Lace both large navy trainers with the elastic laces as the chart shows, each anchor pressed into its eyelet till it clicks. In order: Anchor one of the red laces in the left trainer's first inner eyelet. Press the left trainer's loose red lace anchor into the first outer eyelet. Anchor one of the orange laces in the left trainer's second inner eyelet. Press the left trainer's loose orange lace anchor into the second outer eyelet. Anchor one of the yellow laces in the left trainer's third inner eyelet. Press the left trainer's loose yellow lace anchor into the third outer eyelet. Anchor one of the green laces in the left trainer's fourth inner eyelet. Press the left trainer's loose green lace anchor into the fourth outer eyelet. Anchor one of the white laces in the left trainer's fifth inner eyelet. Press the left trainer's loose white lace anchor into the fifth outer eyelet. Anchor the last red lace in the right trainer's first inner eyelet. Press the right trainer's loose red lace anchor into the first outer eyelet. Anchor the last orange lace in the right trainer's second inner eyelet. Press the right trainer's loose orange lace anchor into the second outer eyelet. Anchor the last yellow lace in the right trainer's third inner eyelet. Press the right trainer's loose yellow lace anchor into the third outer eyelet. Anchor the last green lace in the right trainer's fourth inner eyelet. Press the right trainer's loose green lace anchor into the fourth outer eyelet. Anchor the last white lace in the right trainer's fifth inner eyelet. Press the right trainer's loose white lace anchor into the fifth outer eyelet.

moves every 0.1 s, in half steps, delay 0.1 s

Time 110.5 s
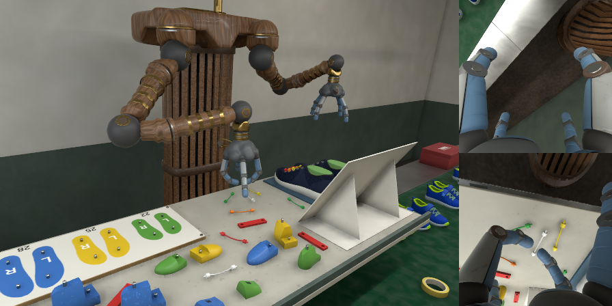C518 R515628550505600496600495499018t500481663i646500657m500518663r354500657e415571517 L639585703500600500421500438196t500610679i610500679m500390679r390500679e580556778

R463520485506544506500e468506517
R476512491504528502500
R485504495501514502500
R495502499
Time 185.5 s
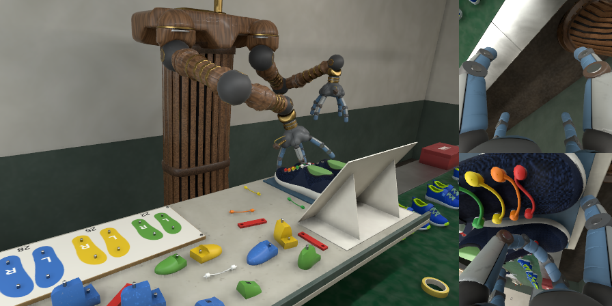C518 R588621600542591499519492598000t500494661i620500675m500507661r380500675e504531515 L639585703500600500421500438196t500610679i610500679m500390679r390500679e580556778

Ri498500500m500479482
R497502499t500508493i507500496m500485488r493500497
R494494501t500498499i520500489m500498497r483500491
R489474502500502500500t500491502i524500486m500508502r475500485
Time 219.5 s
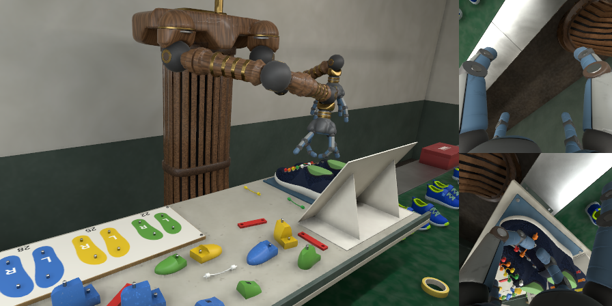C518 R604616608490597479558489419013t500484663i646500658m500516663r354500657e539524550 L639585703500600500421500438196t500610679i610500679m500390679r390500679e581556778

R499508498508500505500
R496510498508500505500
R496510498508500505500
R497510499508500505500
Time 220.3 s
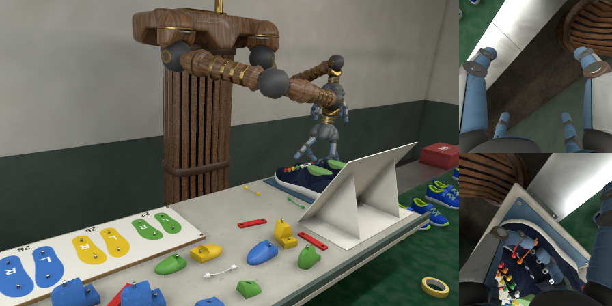C518 R604621608483598489558501419013t500484663i646500658m500516663r354500657e538530549 L639585703500600500421500438196t500610679i610500679m500390679r390500679e581556778

R496508500
R496506500
R496504500
hold
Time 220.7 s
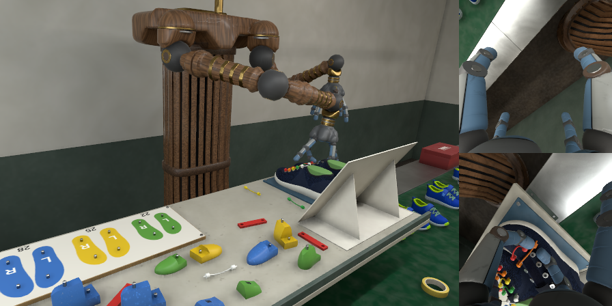C518 R604623608483598489558501419013t500484663i646500658m500516663r354500657e537531549 L639585703500600500421500438196t500610679i610500679m500390679r390500679e580556778

hold
Rt500501500m500499500
Rt500505500m500495500
hold
Rt500505500m499495500
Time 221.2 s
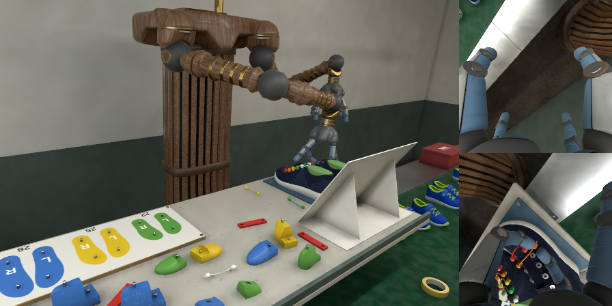C518 R603623607483598489558501419010t500485663i646500658m501515663r354500657e537531549 L639585703500600500421500438196t500610679i610500679m500390679r390500679e581556778

Rt500505500m499495500
Rt500501499m499497498r501500501
Rt500503496i495500504m499494494r504500504
Rt500504495i492500506m499492492r508500506
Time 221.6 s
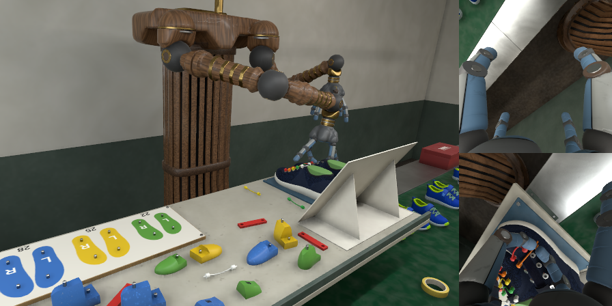C518 R603623608483598489558501419005t500489664i646500658m501513665r354500657e537531549 L639585703500600500421500438196t500610679i610500679m500390679r390500679e581556778

Rt500504496i492500506m499494495r508500506
Rt500503498i492500506m499497498r508500506
Ri493500505r507500505
Ri494500504r507500505
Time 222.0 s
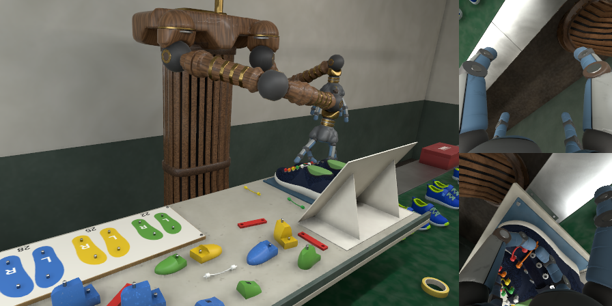C518 R603624607483598489558501419005t500488663i637500664m501512663r363500664e537531549 L639585703500600500421500438196t500610679i610500679m500390679r390500679e581556778

Ri495500504r507500505
hold
Ri497500503
hold
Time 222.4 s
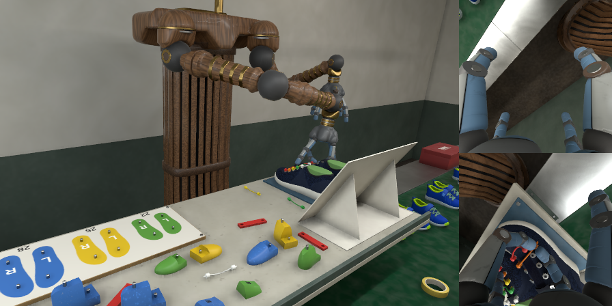C518 R603623607483598489558501419005t500488663i631500669m501512663r371500670e537531549 L639585703500600500421500438196t500610679i610500679m500390679r390500679e581556778

R496496500
R498494501498500501500i502500499r499500499e506492510
R499490503495502503500e516486523
R500484504487504506500t500502498i504500497
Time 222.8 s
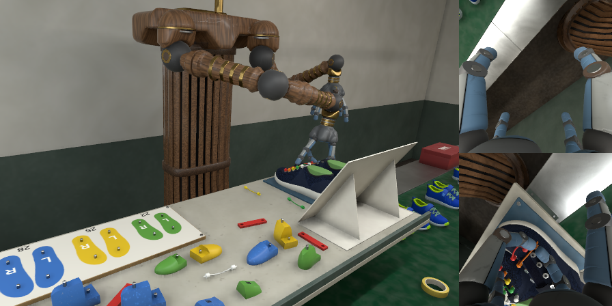C518 R603623607483598489558501419005t500488663i630500671m501512663r372500671e538530549 L639585703500600500421500438196t500610679i610500679m500390679r390500679e580556778

R500480504479506508500i505500496r499500499
R499480505474506511500r499500499
R496482500472504512500i500500499
R493486497472502515500i497500502
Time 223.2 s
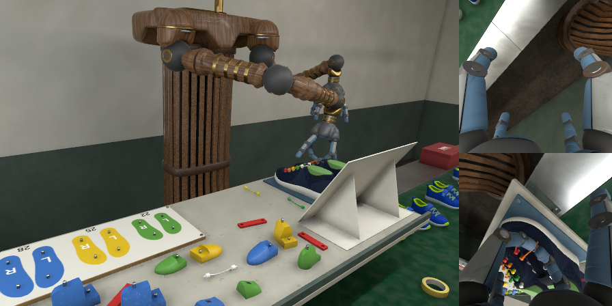C518 R604620608476594476555493417005t500488663i635500667m500512663r371500670e543527559 L639585703500600500421500438196t500610679i610500679m500390679r390500679e580556778

R492490495473498517500i495500503m500496497
R490494492473496517500t500503498i494500503r502500502e531488579
R489496490474494515500t500504497i494500504m500495496r504500503e527476575
R490494492476494514500t500503498i495500503m500496497r505500503e524482574
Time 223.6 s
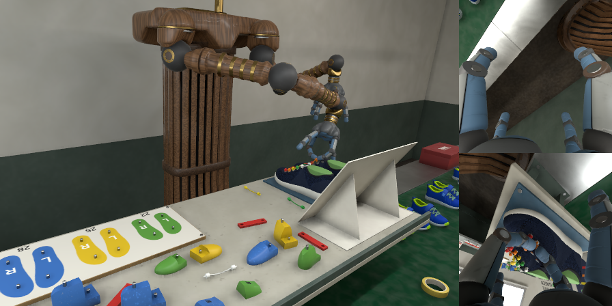C518 R602617606466584458557483420005t500488663i630500670m501512663r370500669e550525572 L639585703500600500421500438196t500610679i610500679m500390679r390500679e580556778

R491498493482496509500r503500502e515488556
R492500495490498503500e509492534
Rt500502498i501500500m500497498r499500500e506498517
R496500498i503500498r498500498
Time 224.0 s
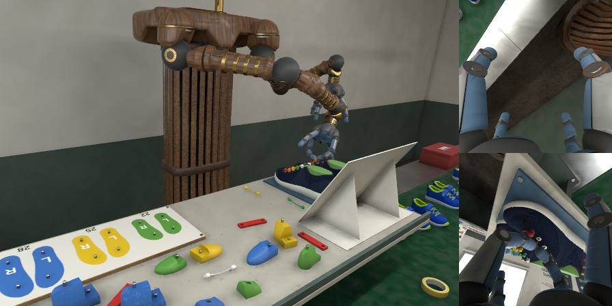C518 R601617604461575446561477424005t500488663i625500672m501512663r374500672e553521583 L639585703500600500421500438196t500610679i610500679m500390679r390500679e580555778

R497498499500500500500i504500498r497500498
Ri503500498r497500498
hold
Ri501500499r498500499
